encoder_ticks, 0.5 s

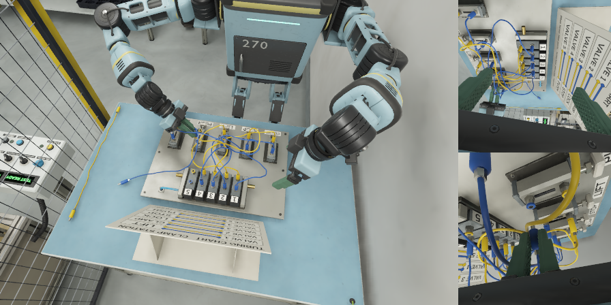R joints 85 74 -91 116 113 -40 -58, 403 -239 115, 13 69 -71, -98 19 0, 11. L joints 116 10 -81 40 109 -96 -70, 619 75 342, -9 -37 -93, 97 -25 1, 110. Torso joints 475. Base. Camera 943 -26 911, -51 -7 -86, -15 99 1
3013,2892,1012,3365,3331,1588,1390,11,3369,2160,1124,2509,3290,959,1250,110,475,0,0,2048

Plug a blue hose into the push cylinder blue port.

2979,2876,1004,3346,3325,1616,1366,0,3369,2160,1124,2508,3290,959,1250,110,475,0,0,2048
